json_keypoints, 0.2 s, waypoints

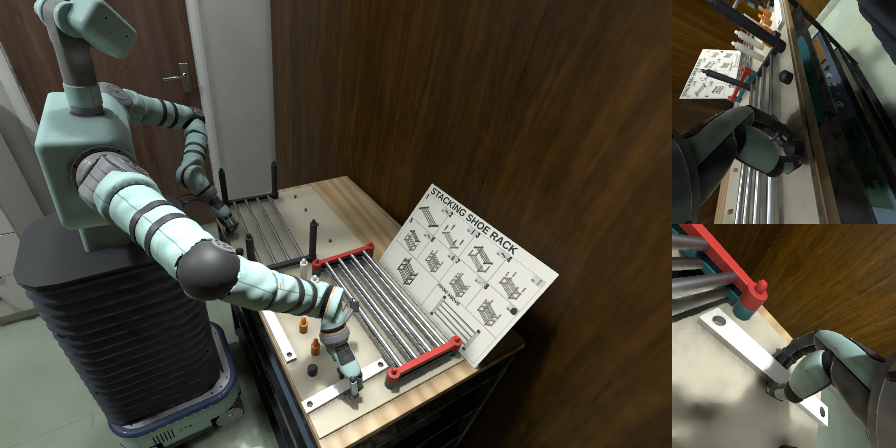R 391 -613 23, 0 0 -100, 0 -100 0, 28, tips 10 19 104, 20 59 105, 5 60 105. L 303 52 27, 24 14 -96, -50 87 0, 23, tips 13 -22 104, 20 -58 105, 5 -57 105. Base. Camera 120 -947 783, 42 68 -60, 88 -48 7
{"right": {"points": [390.5, -612.9, 143.4, 390.6, -589.0, 23.4, 390.6, -636.7, 23.4], "thumb": [10.4, 18.9, 104.2], "index": [19.9, 58.8, 105.0], "middle": [5.2, 59.5, 105.2]}, "left": {"points": [274.7, 35.6, 142.5, 292.7, 70.8, 27.1, 314.0, 33.5, 27.0], "thumb": [12.9, -22.1, 104.0], "index": [19.9, -58.2, 105.4], "middle": [5.2, -57.1, 105.1]}, "base": [0.0, 0.0, 0.000]}

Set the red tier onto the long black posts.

{"right": {"points": [392.6, -612.1, 158.6, 392.0, -574.9, 38.7, 393.4, -649.2, 38.6], "thumb": [12.4, 3.6, 104.2], "index": [19.9, 75.2, 105.0], "middle": [5.2, 74.9, 105.2]}, "left": {"points": [275.0, 35.1, 152.1, 286.1, 82.1, 36.8, 320.9, 21.7, 36.7], "thumb": [12.9, -5.7, 104.0], "index": [19.9, -72.6, 105.5], "middle": [5.2, -72.5, 105.2]}, "base": [0.0, 0.2, 0.000]}
